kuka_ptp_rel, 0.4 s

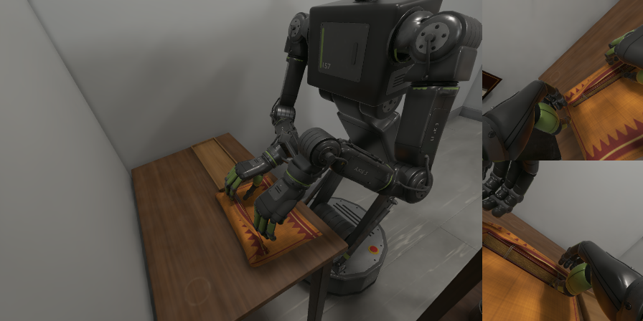R joints 19 1 -57 95 -45 -72 67, 497 37 50, 53 -4 -85, 84 -6 53, 32, tips 15 23 125, 21 70 125, 4 70 125, -13 71 122, -27 73 110. L joints 17 14 -8 116 14 -92 9, 481 202 89, -1 0 -100, -99 11 1, 21, tips 15 -29 124, 21 -65 126, 4 -65 125, -13 -65 121, -28 -68 109. Torso joints 448. Base. Camera 652 504 549, -29 -75 -60, -88 45 -14

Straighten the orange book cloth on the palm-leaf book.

R: PTP_REL {A1 0.06, A2 -0.90, A3 -0.83, A4 -4.40, A5 -4.07, A6 2.12, A7 4.63}
R: GRIP(31.5)
L: PTP_REL {A1 0.06, A2 0.30, A3 0.36, A4 0.49, A5 -0.35, A6 -0.27, A7 0.30}
